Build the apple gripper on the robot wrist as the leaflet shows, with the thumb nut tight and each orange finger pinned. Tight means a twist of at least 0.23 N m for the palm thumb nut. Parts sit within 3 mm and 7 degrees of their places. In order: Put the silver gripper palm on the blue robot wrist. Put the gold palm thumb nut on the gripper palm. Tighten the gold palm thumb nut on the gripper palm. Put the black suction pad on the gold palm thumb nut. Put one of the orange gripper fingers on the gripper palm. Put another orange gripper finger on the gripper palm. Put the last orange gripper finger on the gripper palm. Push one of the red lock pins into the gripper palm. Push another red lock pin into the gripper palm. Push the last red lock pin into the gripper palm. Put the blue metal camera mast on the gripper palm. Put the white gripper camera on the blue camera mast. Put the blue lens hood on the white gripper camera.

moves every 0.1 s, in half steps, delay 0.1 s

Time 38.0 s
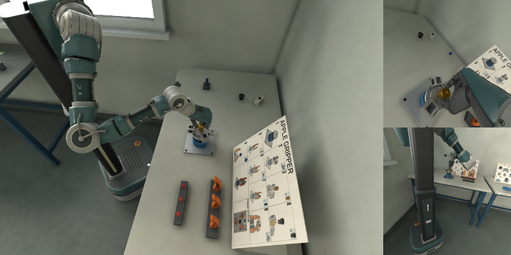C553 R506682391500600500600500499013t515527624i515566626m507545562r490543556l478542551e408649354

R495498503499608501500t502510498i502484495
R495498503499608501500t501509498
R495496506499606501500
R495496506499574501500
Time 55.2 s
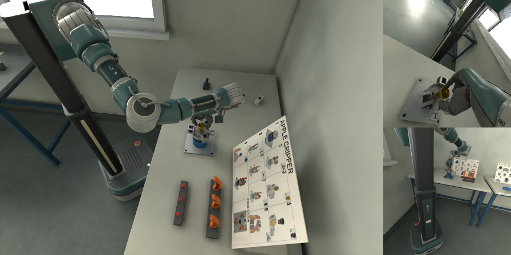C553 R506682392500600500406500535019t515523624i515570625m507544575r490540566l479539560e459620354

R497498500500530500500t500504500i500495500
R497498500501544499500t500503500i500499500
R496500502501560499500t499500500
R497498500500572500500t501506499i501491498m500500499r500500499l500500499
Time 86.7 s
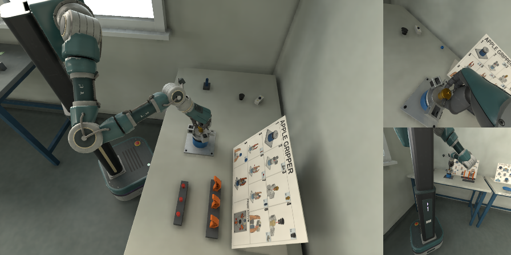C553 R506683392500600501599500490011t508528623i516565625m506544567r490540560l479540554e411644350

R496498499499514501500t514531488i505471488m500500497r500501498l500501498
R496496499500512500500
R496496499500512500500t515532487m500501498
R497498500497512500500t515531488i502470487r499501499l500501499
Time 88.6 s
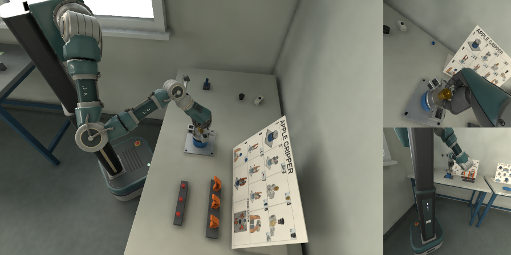C553 R506683392501600501597500475015t507526624i515567625m506545563r490543556l478542551e412648353

R499472501t502494500i500504500m500500501r500499501l500500501
R505452507500500500500t504491500i500509499m500499505r500498504l500498504
R528458538500492500500t505494501i500509500m500500506r500499503l500499503
R552478571500484500500t505497501i500504500m500500506r500498506l501498505
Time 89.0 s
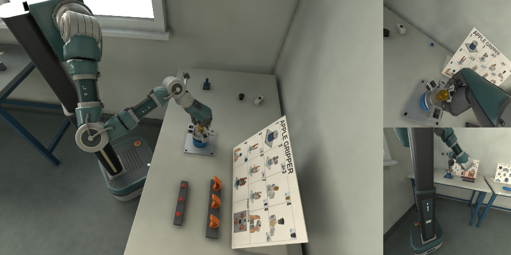C553 R507678392501600502597500474022t509521624i515572625m506544565r490542557l478541552e414647353

R566494585500480500500m500500506r500499504l501500503
R567502587500480500500m500499505r500500504l500500503
R563502586499480499500t501501500i500499500r500500502l500500502
R561502584499480499500r500500502
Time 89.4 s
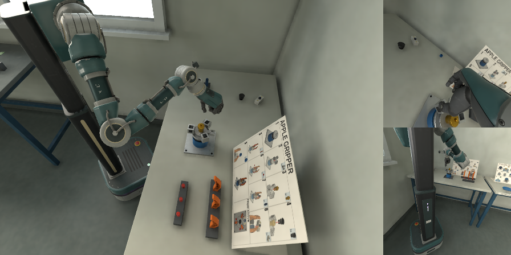C553 R522676411500600501599500489027t514518625i515576625m506543573r490541563l478540557e438648361

R563502583500480500500r500500502l500500501
R563502583501480499500t501500500r500500502l501500501
R563508583501480499500
R561516581501480499500
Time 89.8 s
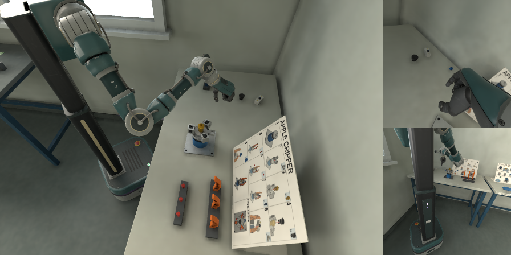C553 R536677428500600500600500504026t515518625i515575625m506543574r490541566l479540559e453648375

R560526583501480499500l500499501
R559536584501480499500
R557544580501480499500
R555550576501480499500
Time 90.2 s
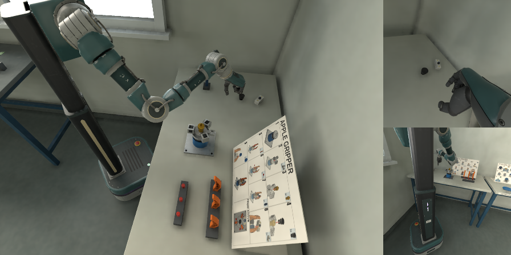C553 R550683446499600500598501518026t515518625i515575625m506543574r490541566l479539560e463648391

R554554572500480497500
R552554571500480497500
R543546560500484497500
R529538545501488499500
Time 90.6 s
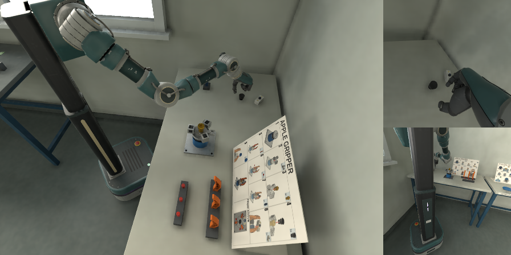C553 R563694461499600499595501533026t515518625i515575625m506543574r490541566l479539560e471645409

R513528525
R501520511
hold
hold
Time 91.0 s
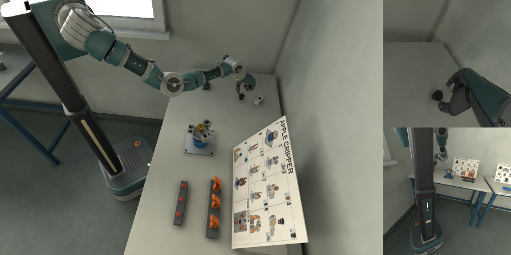C553 R566700465499600500593501536026t515518625i515575625m506543574r490541566l479539560e472643414

R496500502
hold
hold
hold
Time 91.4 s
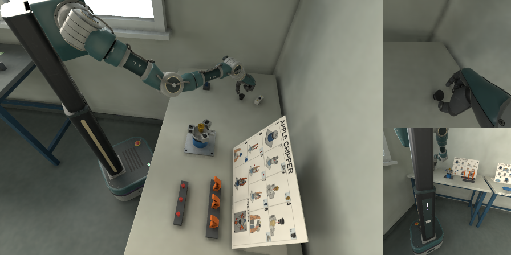C553 R566700465500600500593500536026t515518625i515575625m506543574r490541566l479539560e472643414

hold
hold
R496496499
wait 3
R497518500499498499500t500494500i500506500
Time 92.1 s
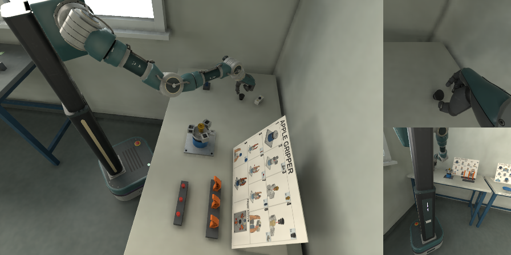C553 R566700465500600500593500536026t515518625i515575625m506543574r490541566l479539560e472644413

R497538503
R496540504
R496530502
R494518500
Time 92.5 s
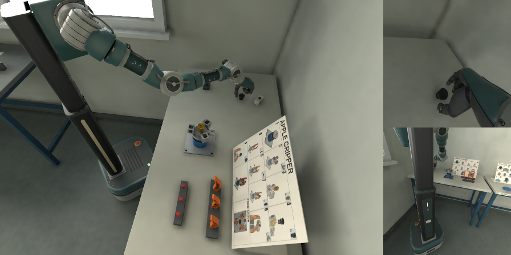C553 R566707466500600499593500537034t515513625i515581625m506543574r490541566l479539560e472644416

R494510500
hold
hold
hold
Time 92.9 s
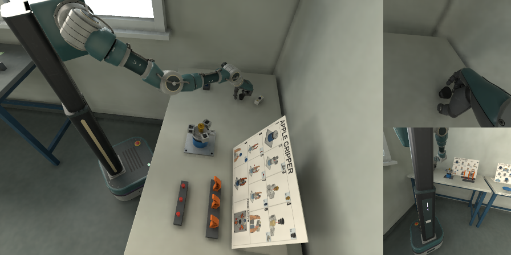C553 R565710466500600500593500537035t515513625i515581625m506543574r490541566l479539560e472644417

Rt500507500i500495500
hold
Ri500495500
Rt500504500i500495500
Rt500504500i500495500
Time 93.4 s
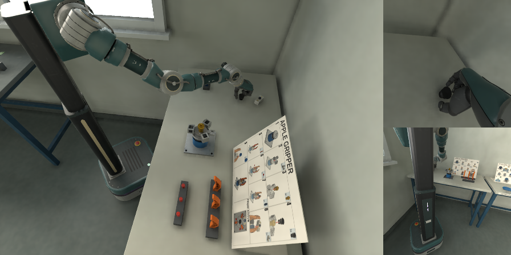C553 R565710466500600500593500537026t515519625i515576625m506543574r490541566l479539560e472644417

Rt500504500i500496500
Rt500504500i500496500
Rt500505500i500496500
Rt500505500i500496500
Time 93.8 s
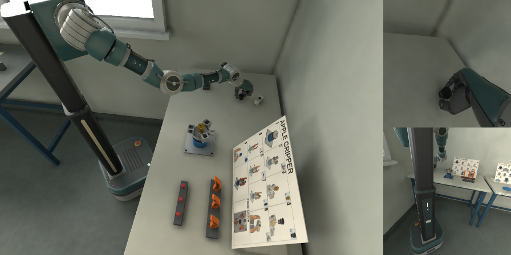C553 R565710466500600499593500537018t515524625i515571625m506543574r490541566l479539560e472644417

Rt500505500i500496500
Rt500505500i500496500
Rt500505500i500495500
Rt500505498i500495498r500500499l500501499
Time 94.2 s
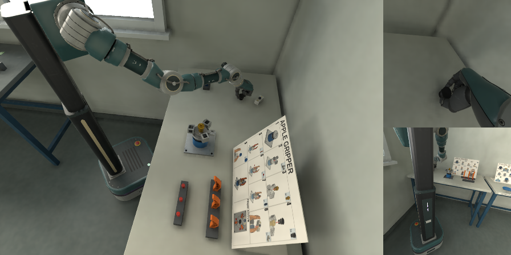C553 R565710466500600499593500537012t515528625i515568626m506543574r490541566l479539560e472644417

Rt501511496i502488496m500500497r500500497l501501498
Rt502517494i503484495l501500497
Ri502485496m500500497r500500497l501500497
Rm500500497r500500497
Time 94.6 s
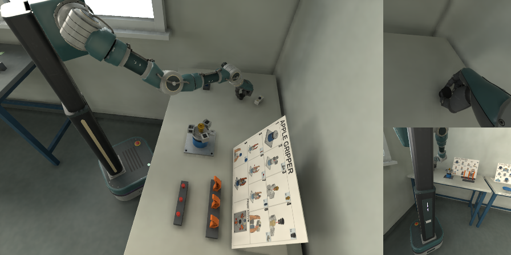C553 R565710466500600499593500537009t515530624i516566625m506543571r490541563l479539557e472644417

R494486495500498500500t501515496m500500497r500500497l501500498
R488462487500494500500m500500497r500500497l500500498
R474450466501488499500
R454452440501478499500m500500497r500501497l500500498
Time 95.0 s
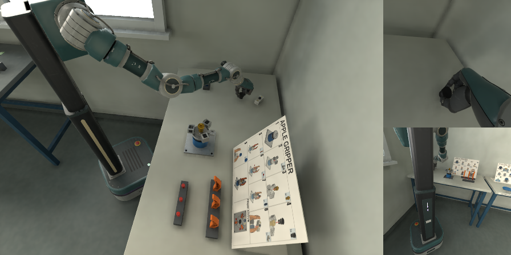C553 R564705464500600500592500540009t515530624i515566625m507543568r490540560l479539554e471645413

R439458421500470500500e473504383
R435460420500466503500m500500497r500501498l500501498e473490383
R433460424500466503500
R435458426500468503500m500501498r499501498
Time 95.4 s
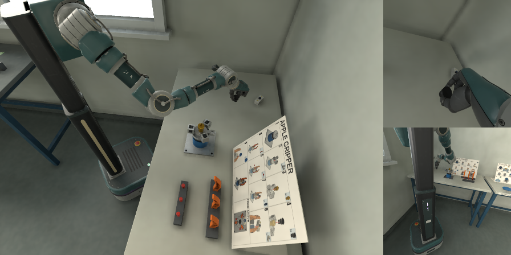C553 R550695445501600500579500561009t515530624i515566625m507543564r490541557l479540552e463645384

R435458426500468500500
R432458426500468500500m500501499r500501499l500501499
R432458423500468503500
R435458420500468503500
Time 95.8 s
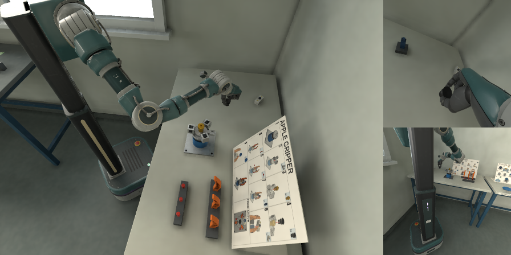C553 R536686429501600499563500578010t515530624i515566625m507545563r490542556l478541551e455636362

R436460419501468501500
R434462417501468501500
R434462417499468501500e451446438
R436460422499468501500e446468455
